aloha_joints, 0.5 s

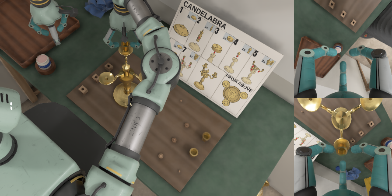R joints 100 -10 -86 56 -122 122 103, 517 122 247, -5 -1 -100, -22 97 0, 45, tips 0 -31 132, 27 15 132, -26 15 132. L joints 127 63 -110 125 -106 112 -93, 370 305 271, 0 0 -100, -43 -90 0, 35, tips 0 25 132, 22 -12 132, -22 -12 132. Torso joints 358. Base. Camera 73 -321 1011, 38 28 -88, 64 -77 3
[2.212, 1.094, -1.913, 2.179, -1.845, 1.956, -1.615, 0.24, 0.000, 0.025, 0.132, 0.022, -0.012, 0.132, -0.022, -0.012, 0.132, 1.751, -0.181, -1.508, 0.978, -2.132, 2.122, 1.794, 0.32, 0.000, -0.031, 0.132, 0.027, 0.015, 0.132, -0.026, 0.015, 0.132, 0.358, 0.000, 0.000, 0.000]

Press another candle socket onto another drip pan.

[2.211, 1.092, -1.913, 2.179, -1.845, 1.955, -1.614, 0.24, 0.000, 0.026, 0.132, 0.022, -0.012, 0.132, -0.022, -0.013, 0.132, 1.764, 0.129, -1.467, 1.412, -2.117, 2.158, 1.914, 0.33, 0.000, -0.032, 0.132, 0.027, 0.015, 0.132, -0.027, 0.015, 0.132, 0.359, 0.000, 0.000, 0.000]
